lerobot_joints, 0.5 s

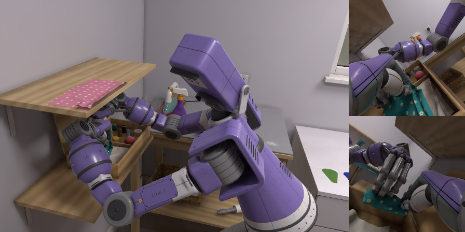R joints 85 21 -22 74 97 -78 -52, 606 -40 124, 7 58 -81, 16 80 58, 0, tips 16 40 125, 22 52 126, 5 50 125, -12 47 121. L joints 84 17 -28 88 92 -81 -46, 535 -35 124, 2 -48 -88, 4 88 -47, 0, tips 14 -38 125, 21 -53 126, 5 -50 127, -13 -48 122. Torso joints 355. Base. Camera 61 874 676, 21 -89 -40, -97 -25 6
{"right_j1.pos": 84.9, "right_j2.pos": 21.0, "right_j3.pos": -21.9, "right_j4.pos": 74.1, "right_j5.pos": 96.9, "right_j6.pos": -77.9, "right_j7.pos": -52.1, "right_grip.pos": 0, "right_thumb_x.pos": 15.6, "right_thumb_y.pos": 40.4, "right_thumb_z.pos": 124.8, "right_index_x.pos": 21.6, "right_index_y.pos": 52.4, "right_index_z.pos": 126.2, "right_middle_x.pos": 5.3, "right_middle_y.pos": 49.9, "right_middle_z.pos": 125.0, "right_ring_x.pos": -12.2, "right_ring_y.pos": 46.9, "right_ring_z.pos": 121.2, "left_j1.pos": 84.2, "left_j2.pos": 16.5, "left_j3.pos": -28.3, "left_j4.pos": 87.8, "left_j5.pos": 91.7, "left_j6.pos": -81.4, "left_j7.pos": -45.6, "left_grip.pos": 0, "left_thumb_x.pos": 14.2, "left_thumb_y.pos": -38.2, "left_thumb_z.pos": 125.4, "left_index_x.pos": 20.9, "left_index_y.pos": -52.8, "left_index_z.pos": 126.0, "left_middle_x.pos": 5.0, "left_middle_y.pos": -50.3, "left_middle_z.pos": 127.0, "left_ring_x.pos": -12.7, "left_ring_y.pos": -48.2, "left_ring_z.pos": 122.3, "t1.pos": 354.8, "forward.pos": 0.0, "left.pos": 0.0, "turn_left.pos": 0.0}

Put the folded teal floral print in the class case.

{"right_j1.pos": 84.4, "right_j2.pos": 24.7, "right_j3.pos": -22.7, "right_j4.pos": 73.8, "right_j5.pos": 95.1, "right_j6.pos": -80.2, "right_j7.pos": -52.2, "right_grip.pos": 0, "right_thumb_x.pos": 19.8, "right_thumb_y.pos": 77.6, "right_thumb_z.pos": 104.5, "right_index_x.pos": 18.7, "right_index_y.pos": 29.0, "right_index_z.pos": 114.9, "right_middle_x.pos": 5.0, "right_middle_y.pos": 39.8, "right_middle_z.pos": 119.5, "right_ring_x.pos": -12.2, "right_ring_y.pos": 46.7, "right_ring_z.pos": 121.1, "left_j1.pos": 87.4, "left_j2.pos": 12.3, "left_j3.pos": -35.3, "left_j4.pos": 84.9, "left_j5.pos": 84.6, "left_j6.pos": -81.3, "left_j7.pos": -42.9, "left_grip.pos": 0, "left_thumb_x.pos": 20.1, "left_thumb_y.pos": -78.2, "left_thumb_z.pos": 103.9, "left_index_x.pos": 18.8, "left_index_y.pos": -30.1, "left_index_z.pos": 114.9, "left_middle_x.pos": 5.0, "left_middle_y.pos": -35.7, "left_middle_z.pos": 118.7, "left_ring_x.pos": -12.5, "left_ring_y.pos": -47.7, "left_ring_z.pos": 121.8, "t1.pos": 354.8, "forward.pos": -0.2, "left.pos": 0.0, "turn_left.pos": 0.0}
